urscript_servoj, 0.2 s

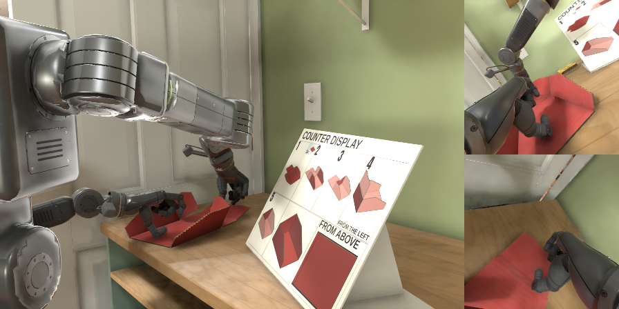R joints 73 22 -86 49 55 -55 50, 673 -212 881, -8 1 -100, 97 -21 -8, 28, tips 16 18 106, 16 78 109, 6 44 74, -10 40 66, -22 39 59. L joints 19 8 -47 94 25 -22 -2, 454 -136 891, 39 -53 -75, -53 54 -65, 28, tips 16 -17 106, 16 -77 108, 6 -44 74, -10 -40 66, -21 -40 59. Torso joints 358. Base. Camera -574 -578 1202, 96 27 -13, 27 -96 -3
servoj([1.2820, 0.3787, -1.4934, 0.8466, 0.9525, -0.9542, 0.8652]) # right
rq_move(179) # right
set_thumb([0.016, 0.018, 0.106]) # right
set_index([0.016, 0.078, 0.109]) # right
set_middle([0.006, 0.044, 0.074]) # right
set_ring([-0.010, 0.040, 0.066]) # right
set_little([-0.022, 0.039, 0.059]) # right
servoj([0.3287, 0.1386, -0.8177, 1.6323, 0.4450, -0.3903, -0.0412]) # left
rq_move(181) # left
set_thumb([0.016, -0.017, 0.106]) # left
set_index([0.016, -0.077, 0.108]) # left
set_middle([0.006, -0.044, 0.074]) # left
set_ring([-0.010, -0.040, 0.066]) # left
set_little([-0.021, -0.040, 0.059]) # left
set_torso([0.358])
set_base([0.000, 0.000, 0.0000])

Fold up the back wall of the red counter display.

servoj([1.2900, 0.4035, -1.4942, 0.9112, 0.9454, -0.9856, 0.8928]) # right
rq_move(219) # right
set_thumb([0.016, 0.017, 0.106]) # right
set_index([0.017, 0.070, 0.107]) # right
set_little([-0.021, 0.039, 0.059]) # right
servoj([0.3321, 0.1461, -0.8356, 1.5998, 0.4617, -0.3369, -0.0536]) # left
rq_move(180) # left
set_thumb([0.015, -0.015, 0.104]) # left
set_index([0.016, -0.077, 0.107]) # left
set_middle([0.006, -0.044, 0.075]) # left
set_ring([-0.010, -0.040, 0.065]) # left
set_base([0.000, 0.000, 0.0002])
